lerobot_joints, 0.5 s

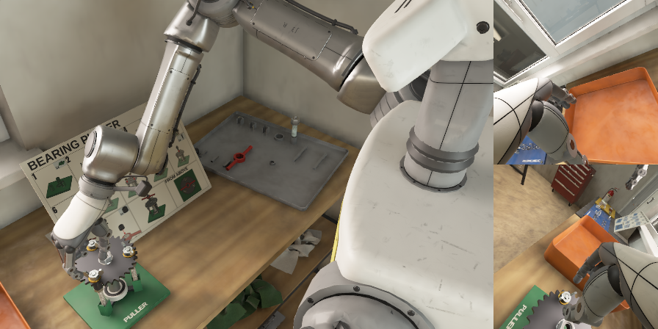R joints 107 34 -128 106 41 -1 63, 579 58 180, 0 0 -100, 23 97 0, 23, tips 14 24 134, 16 80 135, 7 47 80, -11 44 71. L joints 35 63 -12 127 54 -100 51, 596 376 341, 0 0 -100, -99 -11 0, 104, tips 9 10 133, 25 -112 135, 6 -113 135, -11 -113 131. Torso joints 780. Base. Camera 88 408 854, 33 -70 -63, -91 -42 0
{"right_j1.pos": 107.4, "right_j2.pos": 34.0, "right_j3.pos": -128.3, "right_j4.pos": 106.4, "right_j5.pos": 40.8, "right_j6.pos": -1.0, "right_j7.pos": 63.1, "right_grip.pos": 23, "right_thumb_x.pos": 14.2, "right_thumb_y.pos": 23.9, "right_thumb_z.pos": 134.1, "right_index_x.pos": 16.5, "right_index_y.pos": 79.7, "right_index_z.pos": 135.3, "right_middle_x.pos": 6.6, "right_middle_y.pos": 47.2, "right_middle_z.pos": 80.1, "right_ring_x.pos": -10.8, "right_ring_y.pos": 43.7, "right_ring_z.pos": 71.3, "left_j1.pos": 34.8, "left_j2.pos": 62.7, "left_j3.pos": -12.0, "left_j4.pos": 126.9, "left_j5.pos": 53.6, "left_j6.pos": -99.8, "left_j7.pos": 51.4, "left_grip.pos": 100, "left_thumb_x.pos": 8.8, "left_thumb_y.pos": 9.9, "left_thumb_z.pos": 133.1, "left_index_x.pos": 24.9, "left_index_y.pos": -112.5, "left_index_z.pos": 134.8, "left_middle_x.pos": 6.5, "left_middle_y.pos": -112.6, "left_middle_z.pos": 135.3, "left_ring_x.pos": -11.4, "left_ring_y.pos": -113.3, "left_ring_z.pos": 131.3, "t1.pos": 779.9, "forward.pos": 0.0, "left.pos": 0.0, "turn_left.pos": 0.0}

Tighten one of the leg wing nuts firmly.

{"right_j1.pos": 108.2, "right_j2.pos": 33.0, "right_j3.pos": -129.5, "right_j4.pos": 105.3, "right_j5.pos": 41.2, "right_j6.pos": 1.2, "right_j7.pos": 62.4, "right_grip.pos": 19, "right_thumb_x.pos": 14.9, "right_thumb_y.pos": 25.0, "right_thumb_z.pos": 133.9, "right_index_x.pos": 16.6, "right_index_y.pos": 76.4, "right_index_z.pos": 135.0, "right_middle_x.pos": 6.6, "right_middle_y.pos": 47.2, "right_middle_z.pos": 81.1, "right_ring_x.pos": -10.8, "right_ring_y.pos": 42.7, "right_ring_z.pos": 71.3, "left_j1.pos": 34.8, "left_j2.pos": 62.7, "left_j3.pos": -12.0, "left_j4.pos": 126.9, "left_j5.pos": 53.7, "left_j6.pos": -99.8, "left_j7.pos": 51.4, "left_grip.pos": 100, "left_thumb_x.pos": 8.8, "left_thumb_y.pos": 9.9, "left_thumb_z.pos": 133.1, "left_index_x.pos": 24.9, "left_index_y.pos": -112.4, "left_index_z.pos": 134.9, "left_middle_x.pos": 6.5, "left_middle_y.pos": -112.6, "left_middle_z.pos": 135.3, "left_ring_x.pos": -11.4, "left_ring_y.pos": -113.3, "left_ring_z.pos": 131.3, "t1.pos": 779.9, "forward.pos": 0.0, "left.pos": 0.1, "turn_left.pos": 0.0}
